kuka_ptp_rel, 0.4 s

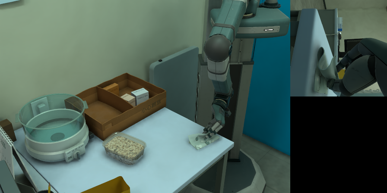R joints 26 110 111 -112 -48, 336 -151 747, 37 -68 -64, 93 21 32, 9, tips 15 30 124, 15 64 125, 6 44 74. Torso joints 812. Camera 1446 -367 1600, -86 -3 -51, -2 100 -3

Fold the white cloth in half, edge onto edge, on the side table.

PTP_REL {A1 1.21, A2 -0.52, A3 3.30, A4 0.48, A5 0.68}
GRIP(8.9)
